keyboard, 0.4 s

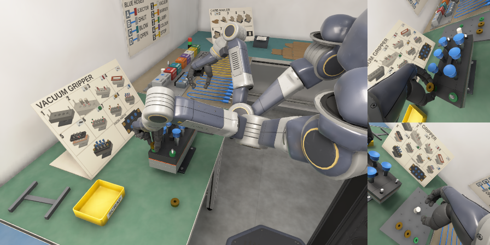R 67 418 864, -1 100 0, -98 -1 20, 32, tips 15 23 124, 24 70 125, 7 70 126, -10 40 66, -21 39 60. L -91 475 559, 0 100 0, 45 0 -89, 22, tips 15 -27 124, 24 -64 126, 7 -65 125, -10 -40 66, -21 -39 60. Base. Camera 1411, 0 57 82, 100 0 0

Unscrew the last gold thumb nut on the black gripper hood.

R> x1 L> w1 q6 x18 thumb 2 -19 -6 index -2 8 -3 middle -1 7 -3 ring 0 0 -3 little 1 0 -3
